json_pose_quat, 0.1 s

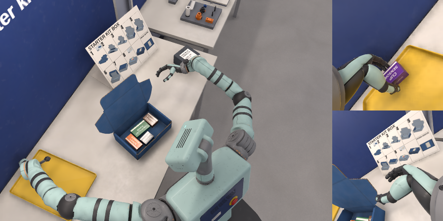R 643 -237 980, -3 96 -28, 97 -4 -25, 50, tips 13 8 105, 18 71 105, 4 71 105. L 707 530 828, 5 2 -100, -94 -33 -5, 53, tips 13 -7 105, 18 -72 105, 3 -72 105. Base. Camera -58 319 2137, 39 -33 -86, -64 -77 0
{"right": {"position": [0.643, -0.237, 0.980], "rotation": [0.480, -0.629, -0.497, -0.356], "gripper": 0.050, "thumb": [0.013, 0.008, 0.105], "index": [0.018, 0.071, 0.105], "middle": [0.004, 0.071, 0.105]}, "left": {"position": [0.707, 0.530, 0.828], "rotation": [0.022, -0.816, 0.577, -0.014], "gripper": 0.053, "thumb": [0.013, -0.007, 0.105], "index": [0.018, -0.072, 0.105], "middle": [0.003, -0.072, 0.105]}, "base": [0.000, 0.000, 0.000]}

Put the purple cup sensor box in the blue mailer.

{"right": {"position": [0.643, -0.238, 0.980], "middle": [0.004, 0.071, 0.106]}, "left": {"position": [0.708, 0.530, 0.828], "gripper": 0.045, "thumb": [0.013, -0.011, 0.105], "index": [0.018, -0.067, 0.105], "middle": [0.003, -0.067, 0.105]}}
